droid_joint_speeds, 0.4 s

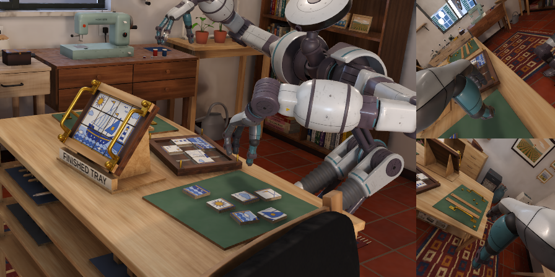R joints 13 91 58 123 96 -85 24, 559 -430 294, 0 0 -100, 98 21 0, 119, tips 21 -14 152, 30 130 154, 6 130 155. L joints 139 82 -100 114 124 -67 -55, 595 353 80, 1 -3 -100, -16 99 -3, 68, tips 22 -14 153, 30 -102 155, 6 -102 154. Torso joints 277. Base. Camera 1341 1846 693, -37 -87 -32, -93 36 8

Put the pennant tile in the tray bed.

[0.00, 0.00, 0.00, 0.00, 0.00, 0.00, 0.00, 0.00, 0.000, 0.000, 0.000, 0.000, 0.000, 0.000, 0.000, 0.000, 0.000, -0.09, 0.22, 0.12, -0.23, 0.06, -0.25, -0.31, 0.43, 0.000, 0.000, 0.000, 0.000, 0.000, 0.000, 0.000, 0.000, 0.000, 0.000, 0.000, 0.000, 0.000]
